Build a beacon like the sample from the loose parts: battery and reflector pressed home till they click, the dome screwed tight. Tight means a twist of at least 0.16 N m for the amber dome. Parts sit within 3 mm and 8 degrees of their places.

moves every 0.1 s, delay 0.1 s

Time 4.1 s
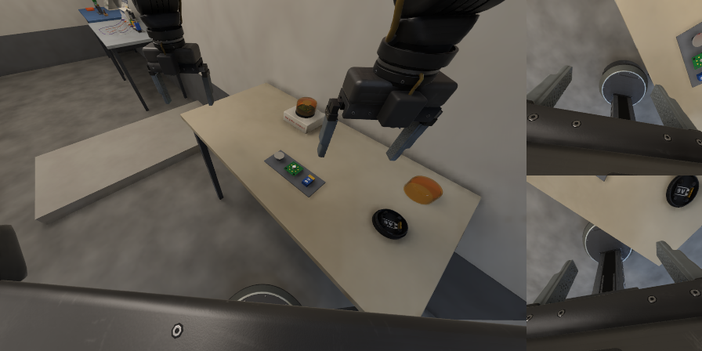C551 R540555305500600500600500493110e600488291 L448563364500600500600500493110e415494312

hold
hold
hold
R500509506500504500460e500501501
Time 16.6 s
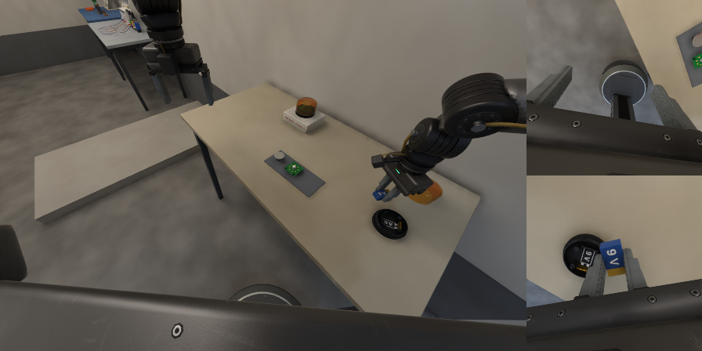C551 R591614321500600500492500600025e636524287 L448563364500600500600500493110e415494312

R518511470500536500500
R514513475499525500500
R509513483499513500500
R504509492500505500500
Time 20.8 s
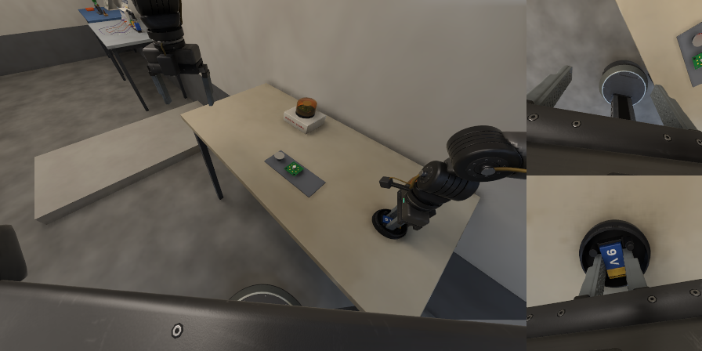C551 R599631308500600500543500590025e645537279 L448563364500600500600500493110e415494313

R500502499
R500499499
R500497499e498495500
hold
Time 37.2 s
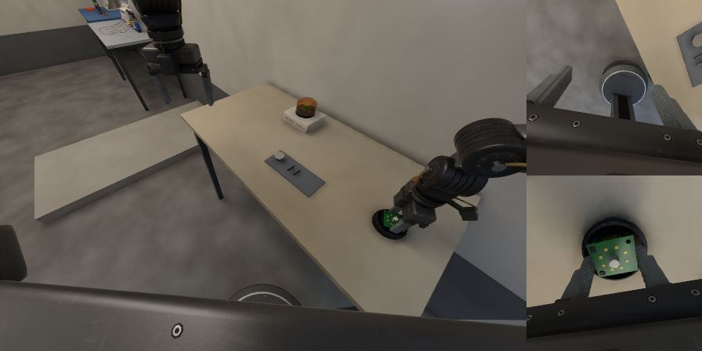C551 R599627308501600500461500408057e645532278 L448563364500600500600500493110e415494312

R499496499
hold
hold
hold
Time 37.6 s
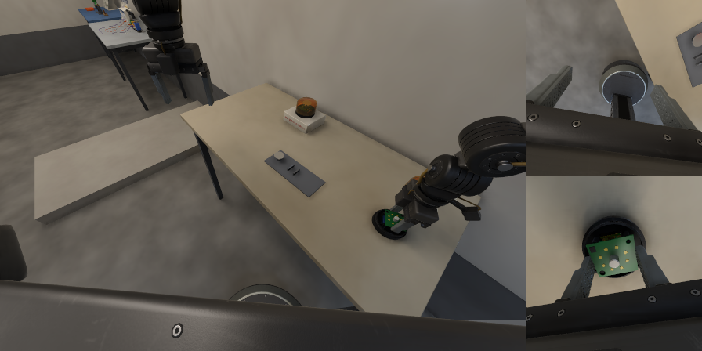C551 R599625307500600500461500408057e645531277 L448563364500600500600500493110e415494312

R501501500
R500502500
R500504500e498498502
R500505500e497499503
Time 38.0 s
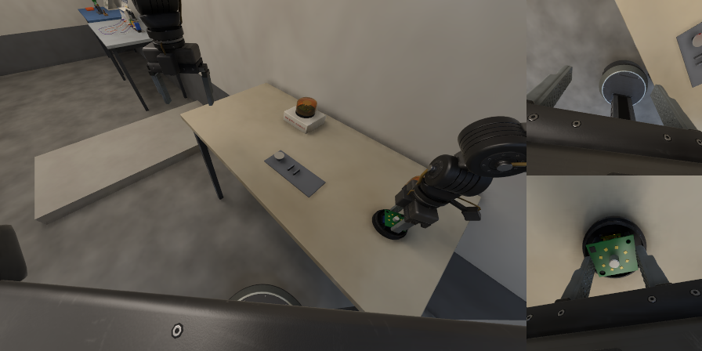C551 R599626307500600500461500408057e645531277 L448563364500600500600500493110e415494312

R500505500
R499505500
R499505500
hold
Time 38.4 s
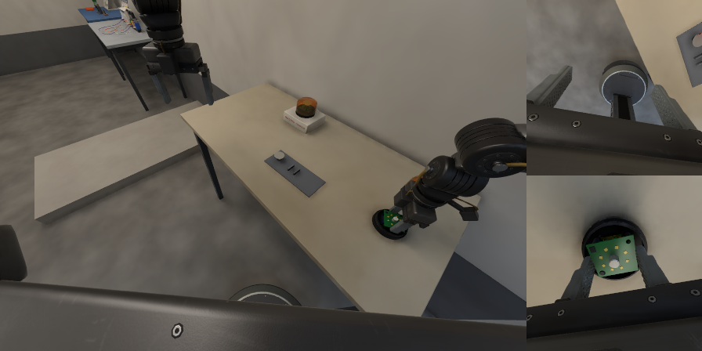C551 R599627308501600500461500408057e644531279 L448563364500600500600500493110e415494312

hold
R500500500
R500496500
R500495500
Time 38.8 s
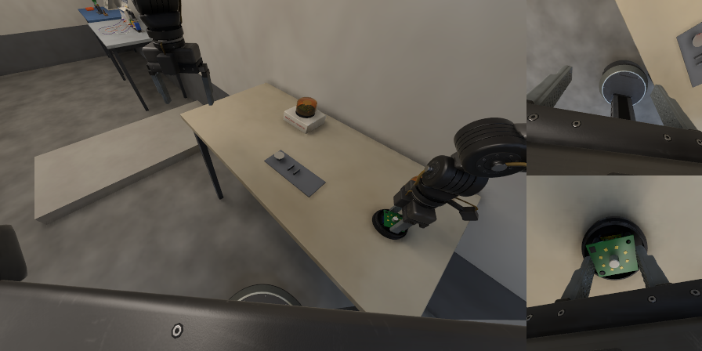C551 R599627308501600500461500408057e644530278 L448563364500600500600500493110e415494312

hold
hold
hold
hold
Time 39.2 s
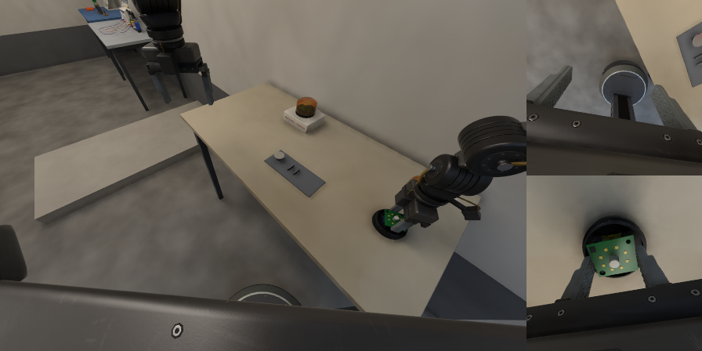C551 R599625308500600500461500408057e645530278 L448563364500600500600500493110e415494312

R500500499
hold
hold
hold
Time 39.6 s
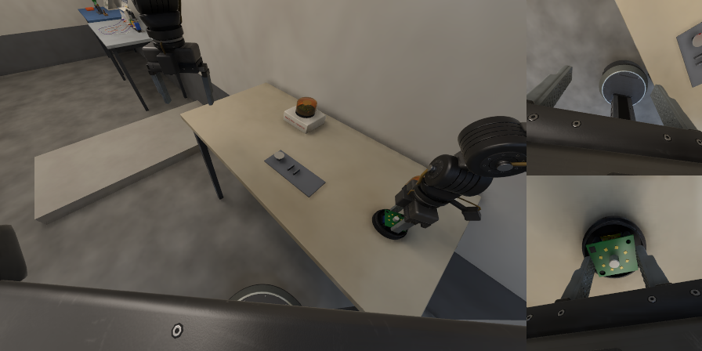C551 R599626307500600500461500408057e644530277 L448563364500600500600500493110e415494312

R501500499
R502500499
hold
hold
hold
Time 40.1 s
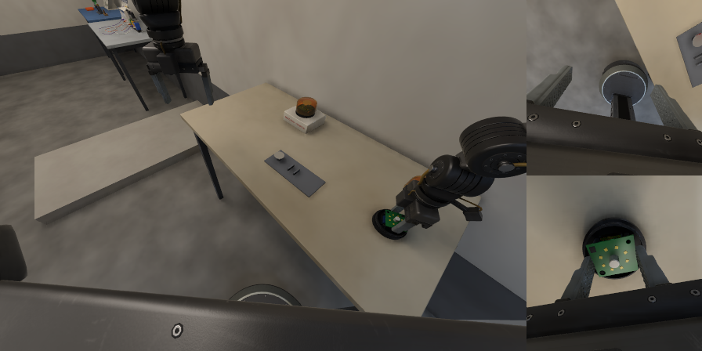C551 R599626307500600500461500408057e645530277 L448563364500600500600500493110e415494312

hold
R500501500
R500504500
R500506500
R500507500
R500509499
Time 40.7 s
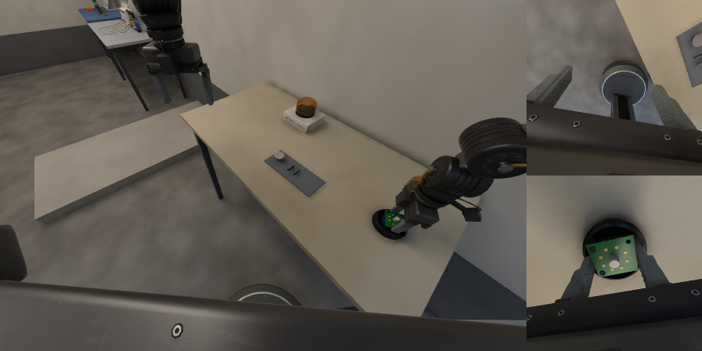C551 R599626307500600501461501408057e645531277 L448563364500600500600500493110e415494312

R501509499
R501508499498500500500
hold
hold
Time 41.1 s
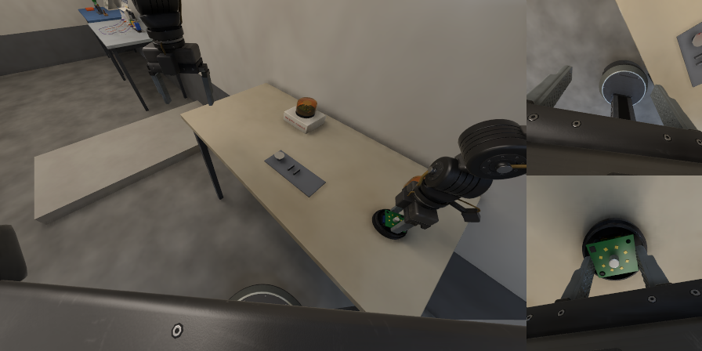C551 R600627307500600501461501408057e646531277 L448563364500600500600500493110e415494312

R501503499
R501498499
R501497499
hold
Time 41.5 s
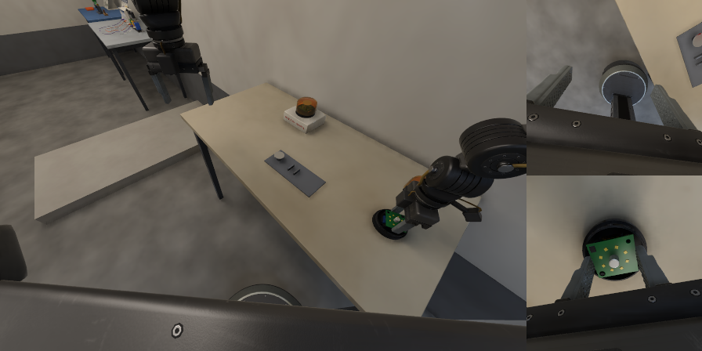C551 R600626307500600500461500408057e645531276 L448563364500600500600500493110e415494312

hold
R499499500
hold
hold
